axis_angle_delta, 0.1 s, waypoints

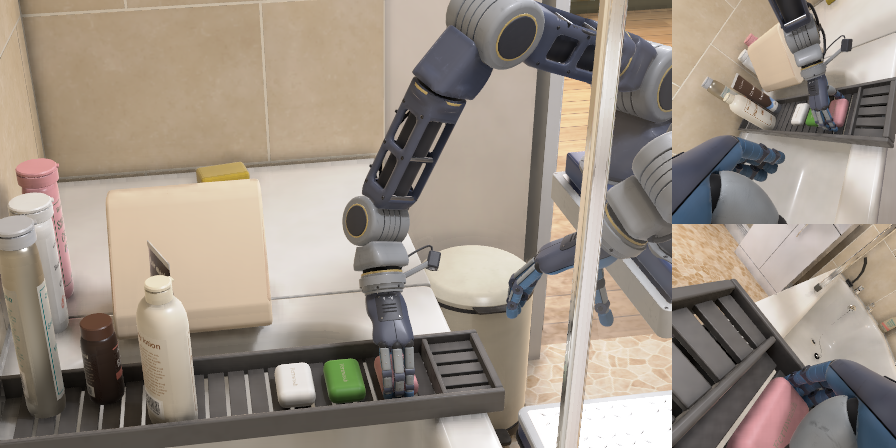R 634 127 27, 0 0 -100, 0 100 0, 80, tips 12 -6 104, 18 88 104, 3 85 105, -10 86 103. L 489 342 248, 0 0 -100, -87 50 0, 81, tips 13 10 103, 18 -89 104, 3 -89 105, -11 -90 102. Camera 869 1282 869, -12 -88 -46, -99 14 -2

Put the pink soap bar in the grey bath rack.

right position: 0.0 0.0 0.0; rotation: -0.16 -0.51 -0.85 0.1; gripper: 8.1; thumb: 0.0 -0.3 -0.1; index: 0.0 0.2 -0.1; middle: 0.0 0.2 0.0; ring: 0.0 0.2 0.0
left position: 0.0 0.0 0.1; rotation: 0.06 0.05 1.00 0.7
